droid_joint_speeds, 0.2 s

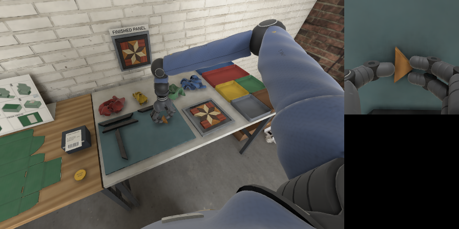R joints 92 35 -111 106 -70 -4 64, 715 -165 824, 0 0 -100, -10 99 0, 23, tips 0 -23 158, 15 22 160, -15 22 160. Torso joints 721. Camera 132 -30 1535, 63 -21 -74, -31 -95 0

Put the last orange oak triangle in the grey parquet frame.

[0.00, 0.00, 0.00, 0.00, 0.00, 0.00, 0.00, 0.90, 0.000, 0.000, 0.000, 0.000, -0.006, 0.003, 0.000, 0.000, 0.000, 0.000]
